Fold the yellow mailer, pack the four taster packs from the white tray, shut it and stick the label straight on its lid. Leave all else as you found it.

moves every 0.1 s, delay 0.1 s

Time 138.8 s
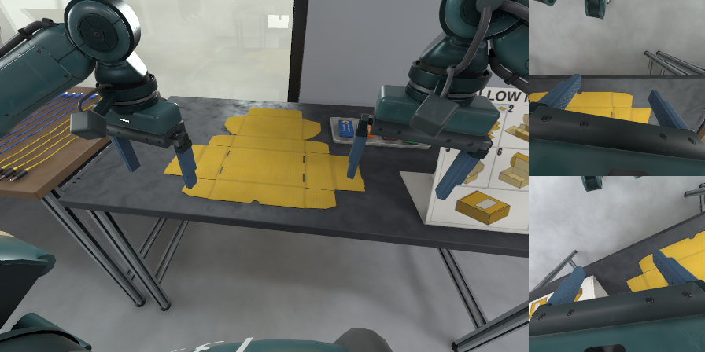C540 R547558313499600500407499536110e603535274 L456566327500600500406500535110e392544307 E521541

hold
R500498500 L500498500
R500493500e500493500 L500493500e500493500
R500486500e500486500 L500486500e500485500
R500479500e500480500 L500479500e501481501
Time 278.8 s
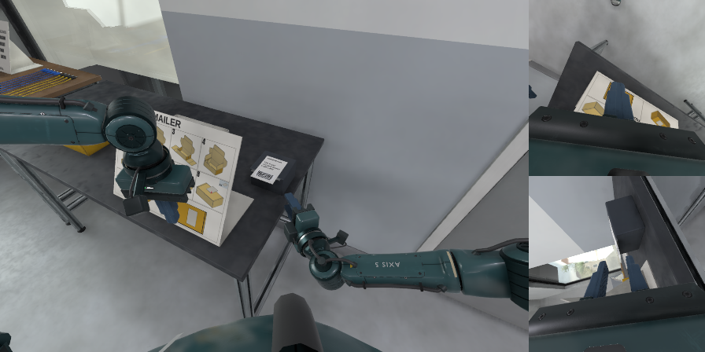C542 R512621360474514596503599486030e589579286 L455597322501600500401501511000e388524292 E506543

R473506523
hold
R502501501
hold
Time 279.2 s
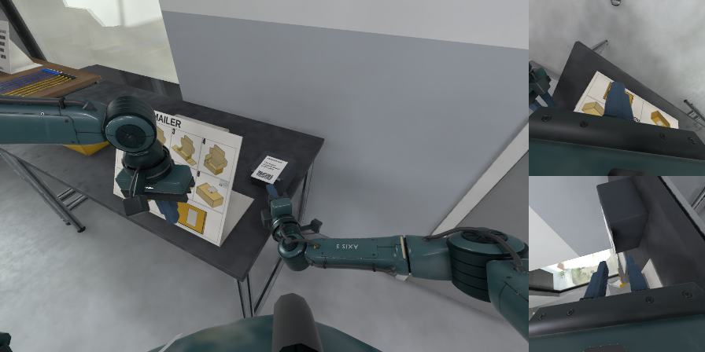C542 R504622366478517596504598483030e580580290 L455597322501600500401501511000e388524292 E506543

R500501503500500500496
R497500518
R494500532500500500496
R493500534
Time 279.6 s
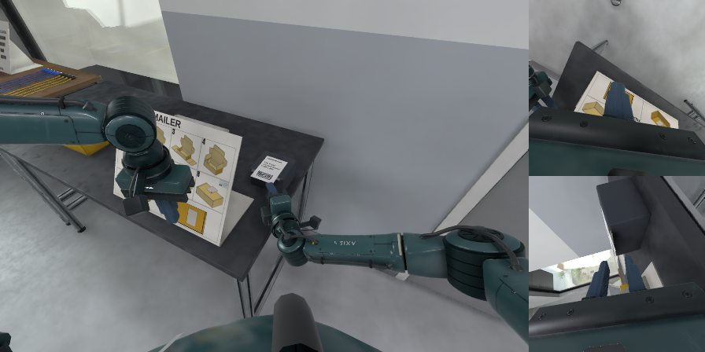C542 R503622373478517596504599483022e576579291 L455597322501600500401501511000e388524292 E506543

R494501526
R497500514
R499500505
hold
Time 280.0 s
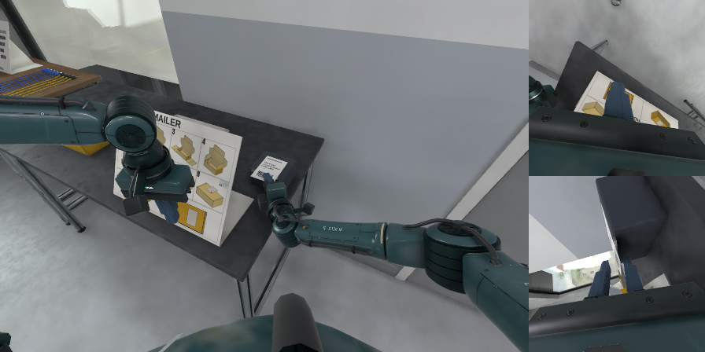C542 R502623380478517596504598483022e572579293 L455597322501600500401501511000e388524292 E506543

R500500500500500500478
hold
hold
hold
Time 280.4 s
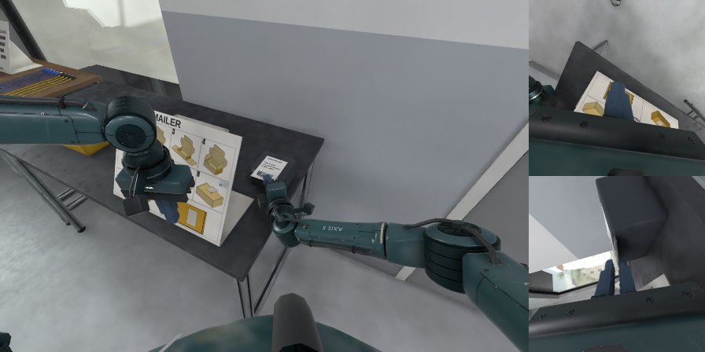C542 R502623380478517596504598483001e572579293 L455597322501600500401501511000e388524292 E506543

hold
hold
R500499500
R500494500500500500500e501494503
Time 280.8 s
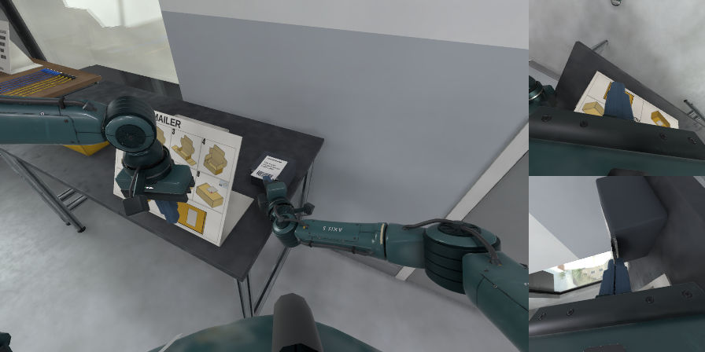C542 R502622380478517596503599484000e572579293 L455597322501600500401501511000e388524292 E506543

R500488500501500500500
R500484500501500499500
R499481499
R500473500501500500500
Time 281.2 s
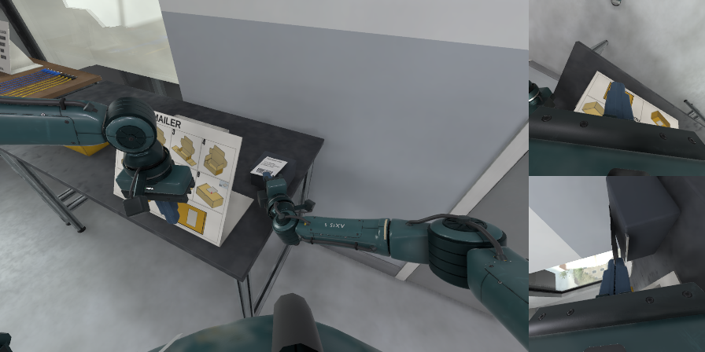C542 R502616380478516596503599485000e574576294 L455598322501600500401501511000e388524292 E506543

R500466500502500500500
R501456498503502500500e512480507
R502447496503504500500e511476509
R502443493502505500500e511475508
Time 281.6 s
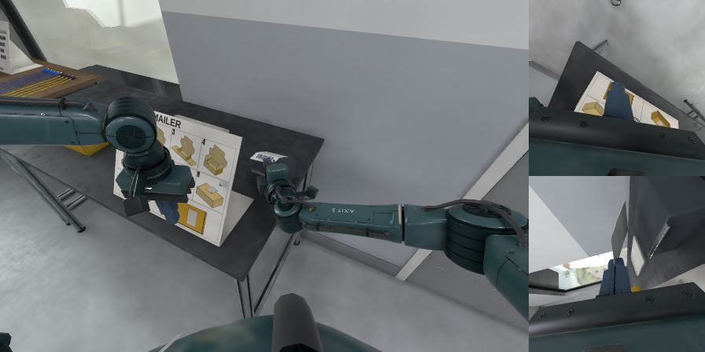C542 R502598379480512597503599488000e579568297 L455597322501600500401501511000e388524292 E506543

R503444491500504501500e511475506
R502443488499503501500e510472506
R501444486
R498446483499499500500
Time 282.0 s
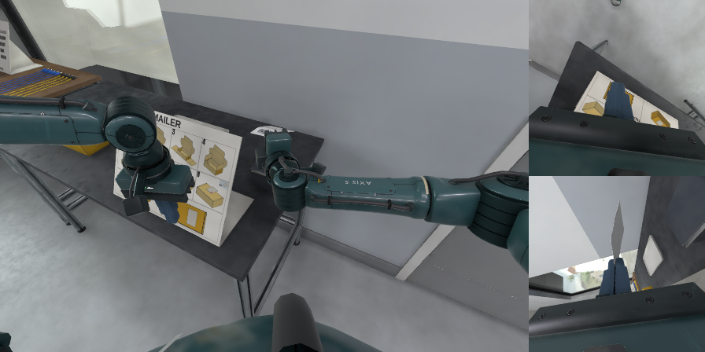C542 R503575374485513598501599487000e583557299 L455597322501600500401501511000e388524292 E506543

R497448480499497500500
R495448476500496500500e509470502
R494453476500495499500
R496469485
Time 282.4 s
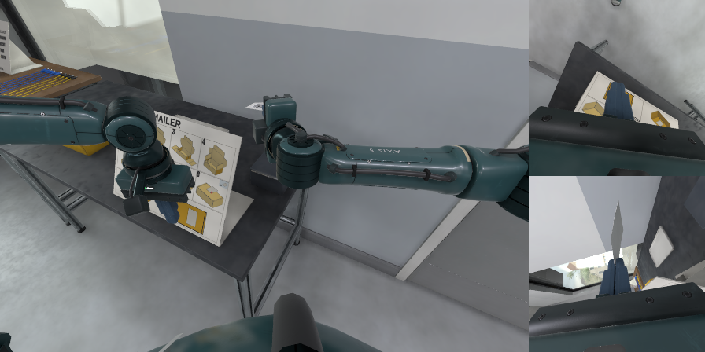C542 R501554364479514597503599486000e587546300 L455597322501600500401501511000e388524292 E506543

hold
R500500500
hold
hold
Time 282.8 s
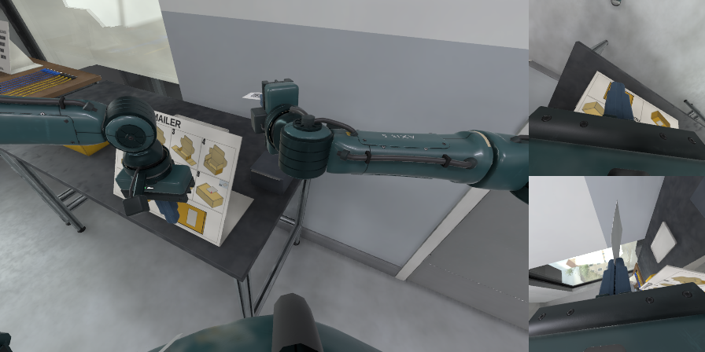C542 R501551363478514597503599486000e587544300 L455597322501600500401501511000e388524292 E506543

B500501500
B500502500
B501503499
B501505499
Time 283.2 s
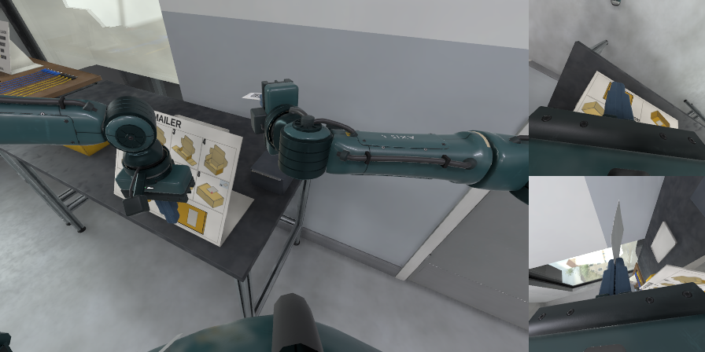C542 R501551363478514597503599486000e587544300 L455597322501600500401501511000e388524292 E506543

B501507499
B501508499
B501509498
B502510497
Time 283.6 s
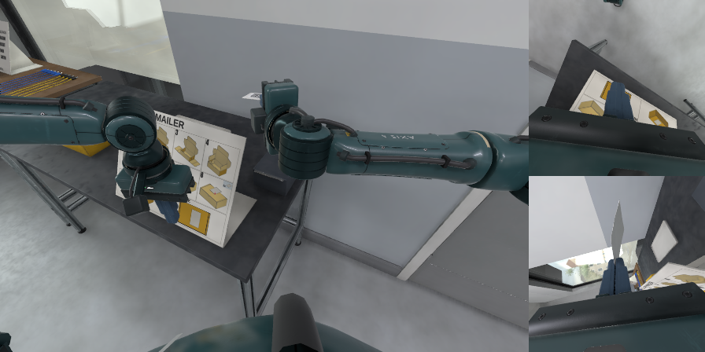C542 R501551363478514597503599486000e587544300 L455597322501600500401501511000e388524292 E506543

B502512497
B502514498
B502515498
B503516497
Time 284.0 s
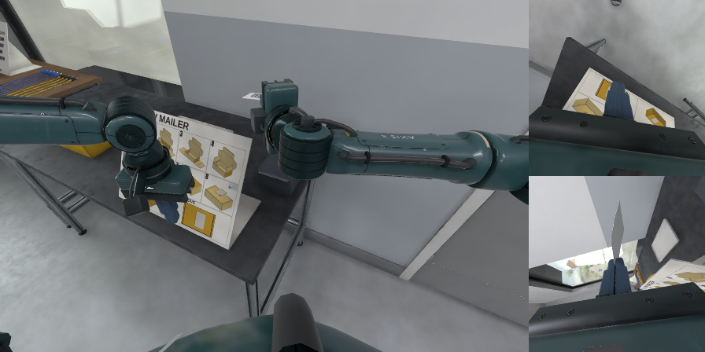C542 R501551363478514597503599486000e587544300 L455597322501600500401501511000e388524292 E506543

B503517496
B503519496
B503520496
B504521496
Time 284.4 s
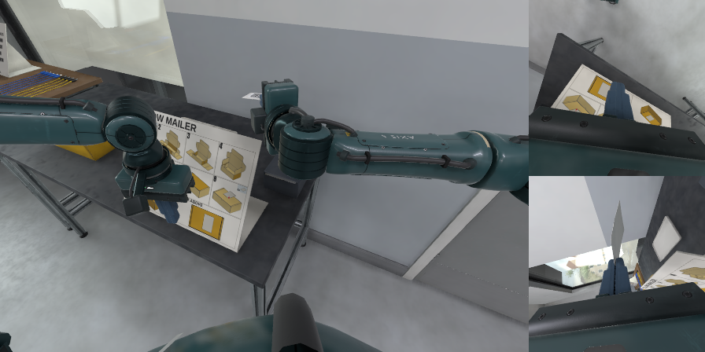C542 R501551363478514597503599486000e587544300 L455597322501600500401501511000e388524292 E506543

B504522496
B504524495
B504525495
B504527495
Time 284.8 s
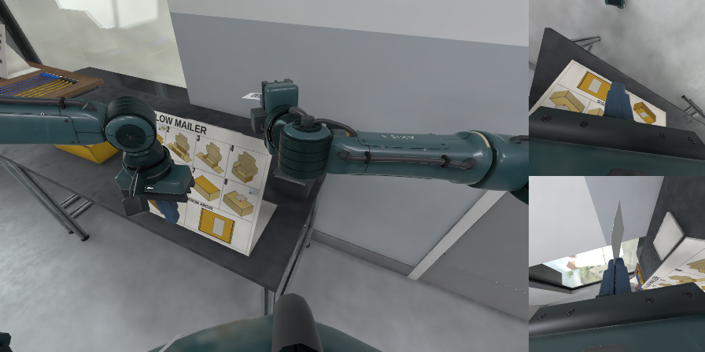C542 R501551363478514597503599486000e587544300 L455597322501600500401501511000e388524292 E506543

B504527495
B505528494
B505529494
B505531494
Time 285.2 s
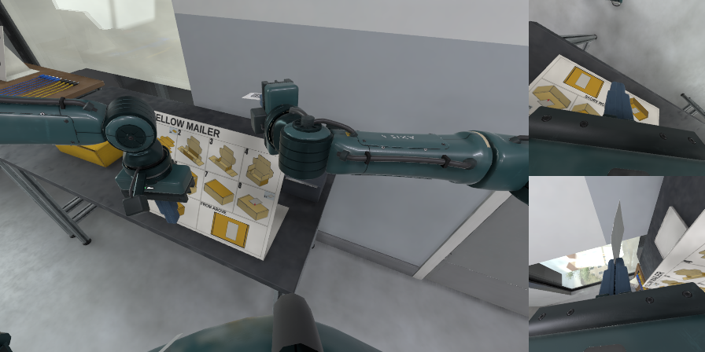C542 R501551363478514597503599486000e587544300 L455597322501600500401501511000e388524292 E506543

B505532494
B506533493
B506533493
B506535493
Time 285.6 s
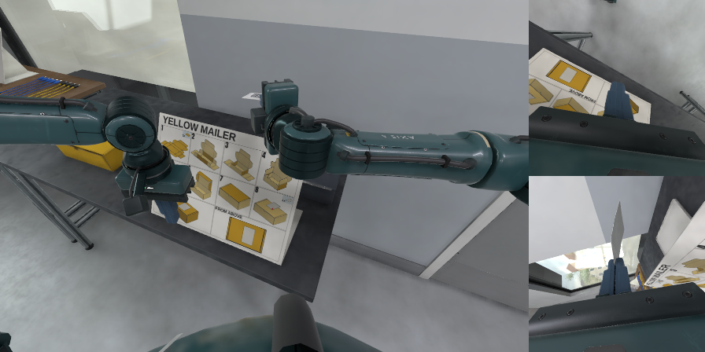C542 R501551363478514597503599486000e587544300 L455597322501600500401501511000e388524292 E506543

B506535493
B506536493
B506537493
B506538493
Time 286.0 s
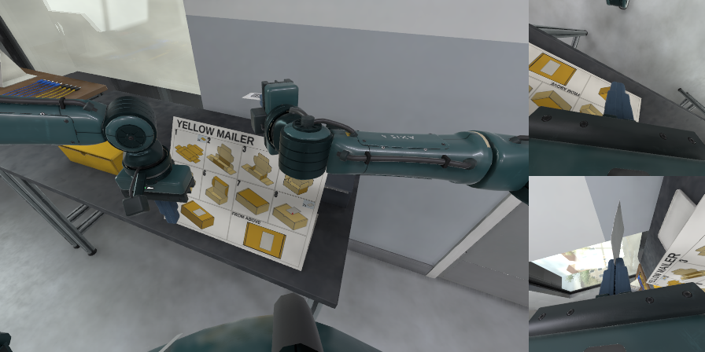C542 R501551363478514597503599486000e587544300 L455597322501600500401501511000e388524292 E506543

B506538493
B506539492
B507540492
B507540492
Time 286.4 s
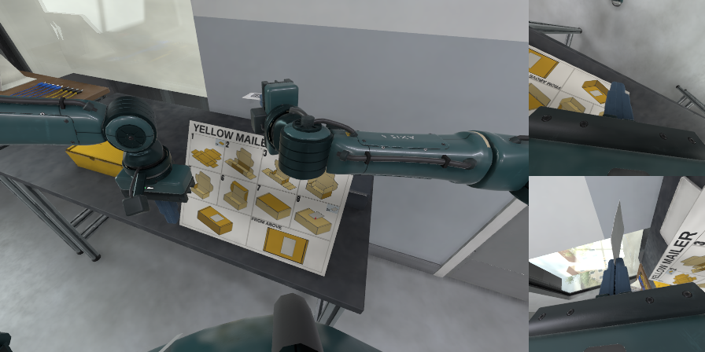C542 R501551363478514597503599486000e587544300 L455597322501600500401501511000e388524292 E506543

B507541492
B507542492
B507542492
B507541492
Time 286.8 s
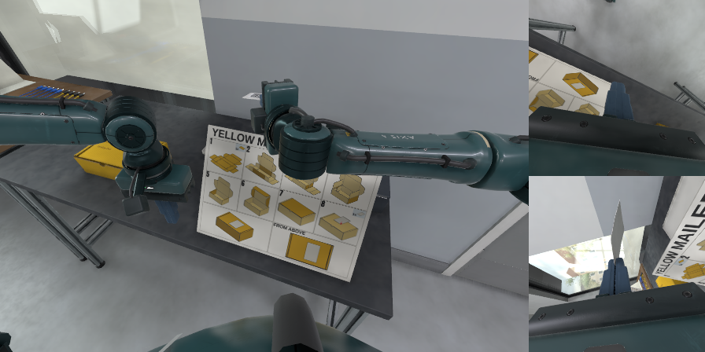C542 R501551363478514597503599486000e588544300 L455597322501600500401501511000e388524292 E506543

B507542491
B507542491
B507543492
B507543492
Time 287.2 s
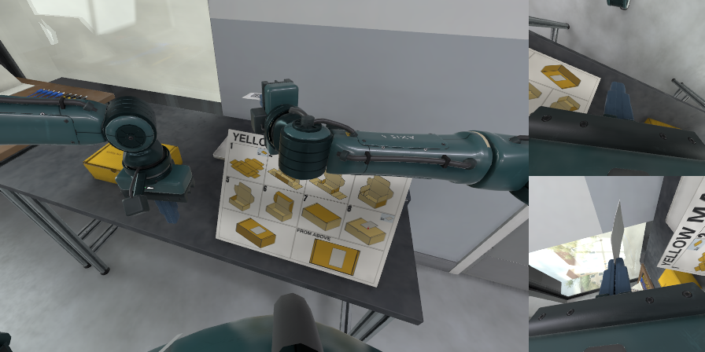C542 R501551363478514597503599486000e587544300 L455597322501600500401501511000e388524292 E506543

B507544491
B507543491
B508543491
B508543492
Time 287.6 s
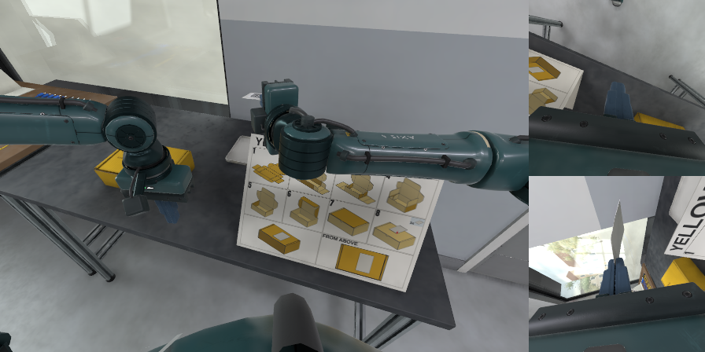C542 R501551363478514597503599486000e587544300 L455597322501600500401501511000e388524292 E506543

B507543492
B507543492
B507543491
B507542491
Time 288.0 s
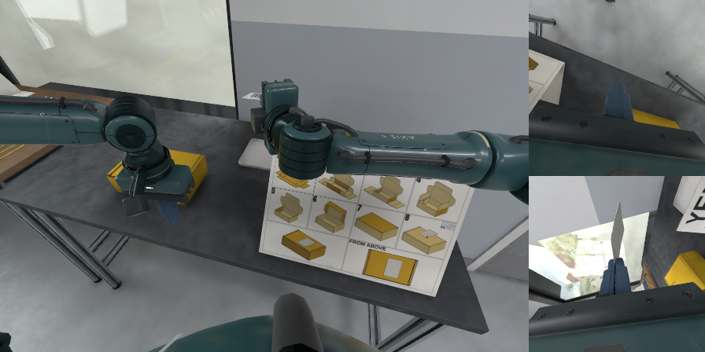C542 R501551363478514597503599486000e587544300 L455597322501600500401501511000e388524292 E506543

B507542492
B507543492
B507542492
B507541492
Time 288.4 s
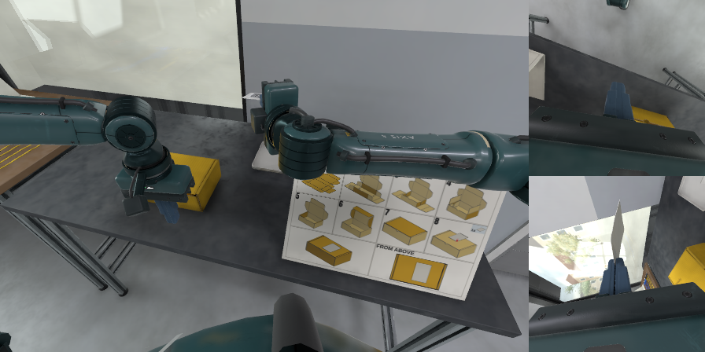C542 R501551363478514597503599486000e588544300 L455597322501600500401501511000e388524292 E506543

B507541492
B507540492
B506539492
B506539492
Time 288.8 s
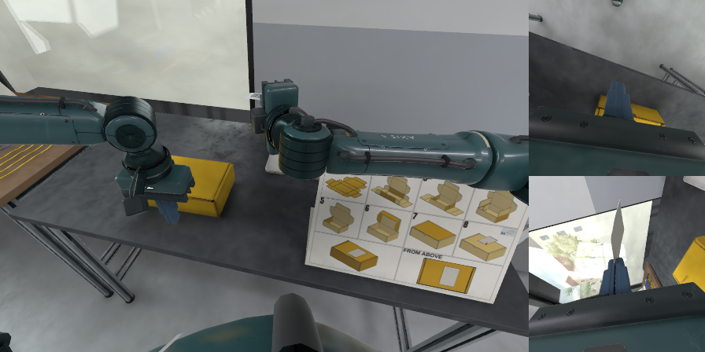C542 R501551363478514597503599486000e587544300 L455597322501600500401501511000e388524292 E506543

B506539492
B507538493
B507538493
B506537493
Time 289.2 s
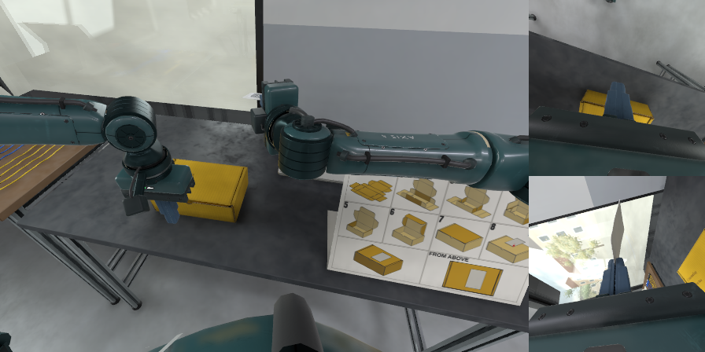C542 R501551363478514597503599486000e587544300 L455597322501600500401501511000e388524292 E506543

B506535493
B506535493
B506534493
B505533493
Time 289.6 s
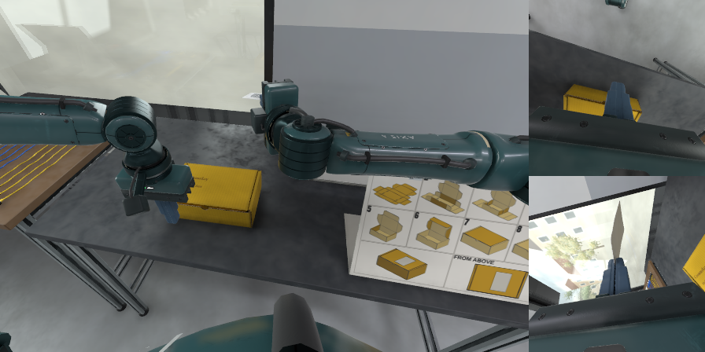C542 R501551363478514597503599486000e587544300 L455597322501600500401501511000e388524292 E506543

B505532494
B505531494
B505530494
B505529494
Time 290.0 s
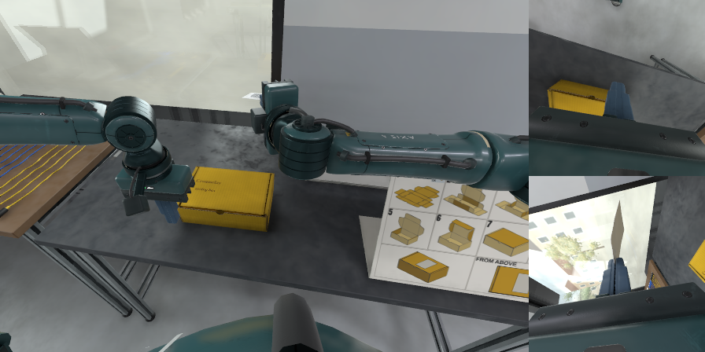C542 R501551363478514597503599486000e587544300 L455597322501600500401501511000e388524292 E506543

B505528494
B504527495
B504526495
B504525495
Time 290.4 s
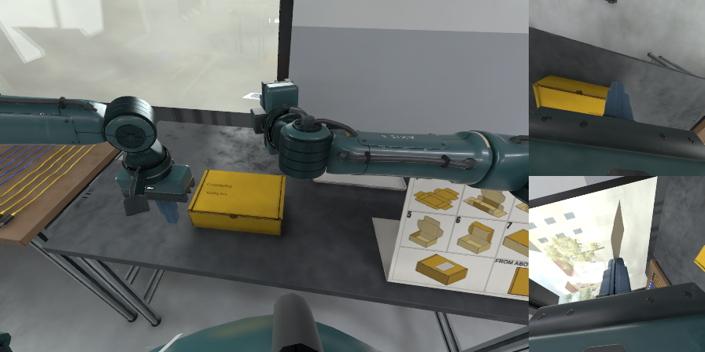C542 R501551363478514597503599486000e587544300 L455597322501600500401501511000e388524292 E506543

B504523495
B504522496
B503521496
B503520496
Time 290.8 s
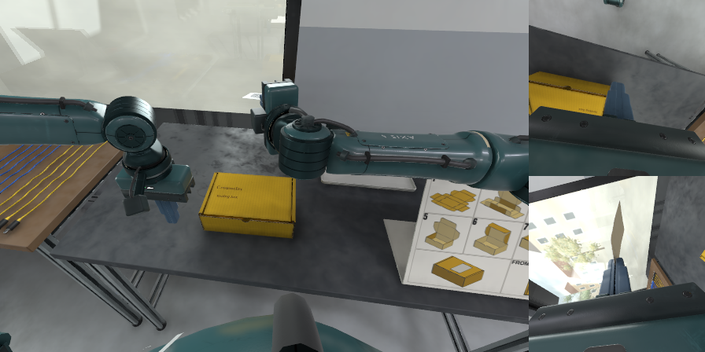C542 R501551363478514597503599486000e587544300 L455597322501600500401501511000e388524292 E506543

B503518496
B503517497
B503515497
B502514497
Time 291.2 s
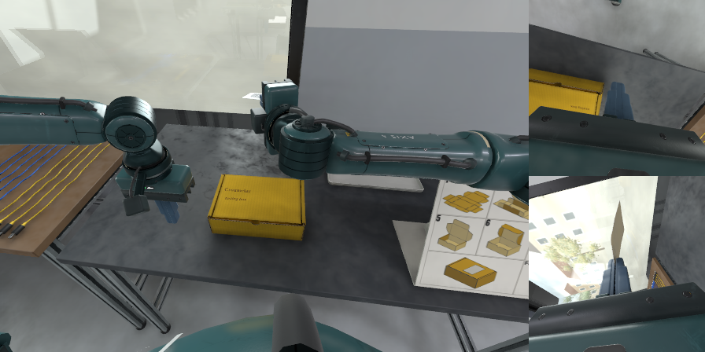C542 R501551363478514597503599486000e587544300 L455597322501600500401501511000e388524292 E506543

B502513498
B502512498
B502510498
B501508498
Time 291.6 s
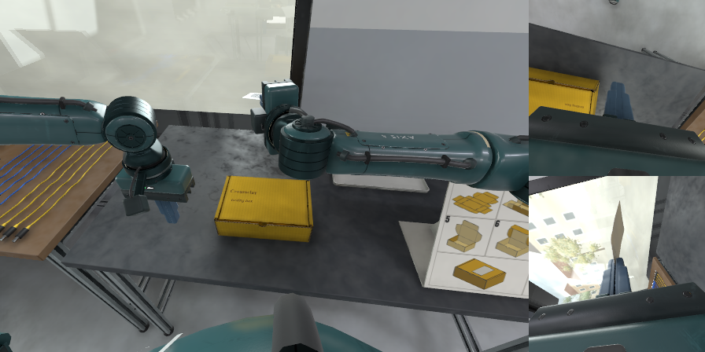C542 R501551363478514597503599486000e588544300 L455597322501600500401501511000e388524292 E506543

B501507499
B501506499
B501505499
hold
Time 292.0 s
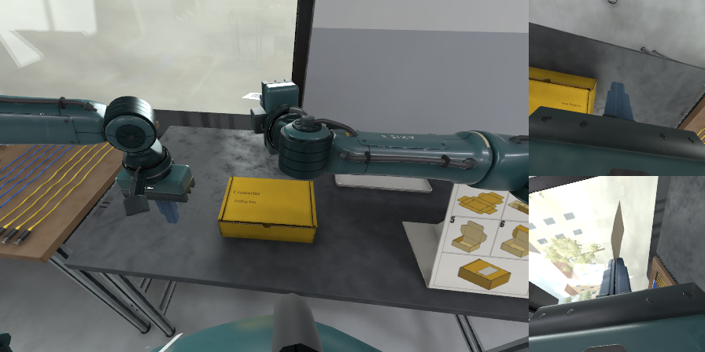C542 R501551363478514597503599486000e587544300 L455597322501600500401501511000e388524292 E506543

hold
hold
R504523490502497500500 L517501515501514501500
R507547480503494501500 L533503531503529502500
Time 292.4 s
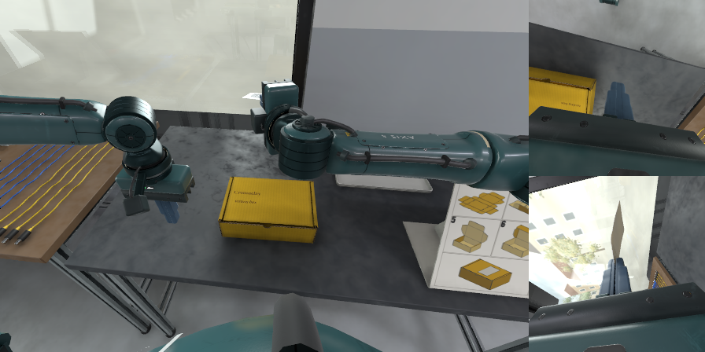C542 R501554362477513596504599488000e589546299 L457597324500600501402500518000e391523295 E506543

R510560475503493502500e522537483 L543504538503536503500
R510558474503492502500e521534480 L544504538504536503500
R508558473502491502500e521533477 L544503539505536503500
R510559475502490503500e521532474 L545503540505536503500
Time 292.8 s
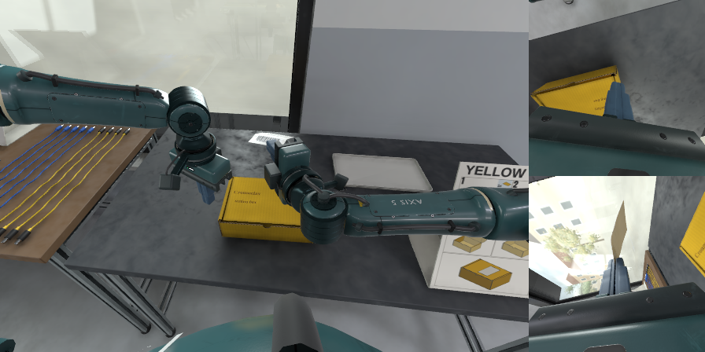C542 R505578351466508594502600492000e598561291 L475599340498600507423494564000e410524308 E506543

R511559478500489505500e520529473 L546504541505535503500
R511560482500488505500e518525473 L547504541506536503500
R510556496502485501500e513517479 L547503541507536503500
R510551508504484496500e507510488 L548503541508535504500
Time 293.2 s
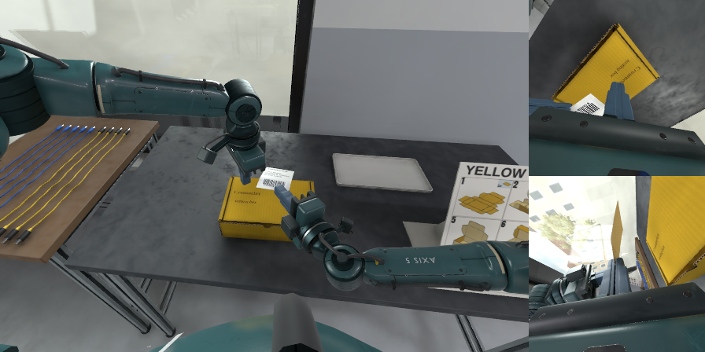C542 R509602345450504586498600494000e604572280 L494601357499599515465486592000e430527316 E506543

R508534509503489495500 L548503542510534505500
R503513504 L546503539510532504500
L529500525507521502500
L510500510503508501500
